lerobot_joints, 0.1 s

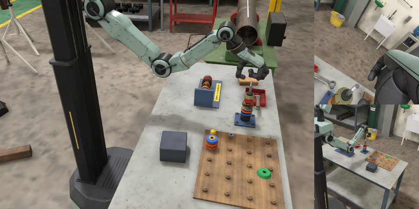R joints 7 46 87 4 -93 -3, 803 -51 237, 4 2 -100, 100 -3 4, 28, tips 21 23 131, 22 89 132, 8 53 88, -14 49 78. Torso joints 673. Base. Camera 694 -1270 894, -22 80 -56, 97 25 -2
{"j1.pos": 6.9, "j2.pos": 45.6, "j3.pos": 86.7, "j4.pos": 4.2, "j5.pos": -93.5, "j6.pos": -3.3, "grip.pos": 25, "thumb_x.pos": 21.5, "thumb_y.pos": 23.3, "thumb_z.pos": 131.2, "index_x.pos": 21.9, "index_y.pos": 88.9, "index_z.pos": 132.2, "middle_x.pos": 7.6, "middle_y.pos": 52.7, "middle_z.pos": 88.3, "ring_x.pos": -13.5, "ring_y.pos": 48.7, "ring_z.pos": 78.4, "t1.pos": 673.0, "forward.pos": 0.0, "left.pos": 0.0, "turn_left.pos": 0.0}

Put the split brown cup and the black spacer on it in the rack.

{"j1.pos": 5.6, "j2.pos": 44.1, "j3.pos": 84.5, "j4.pos": 3.4, "j5.pos": -89.2, "j6.pos": -2.6, "grip.pos": 23, "thumb_x.pos": 21.4, "thumb_y.pos": 25.1, "thumb_z.pos": 131.2, "index_x.pos": 21.8, "index_y.pos": 86.8, "index_z.pos": 131.2, "middle_x.pos": 7.7, "middle_y.pos": 52.7, "middle_z.pos": 86.2, "ring_x.pos": -13.5, "ring_y.pos": 48.6, "ring_z.pos": 76.8, "t1.pos": 672.9, "forward.pos": 0.1, "left.pos": 0.0, "turn_left.pos": 0.0}
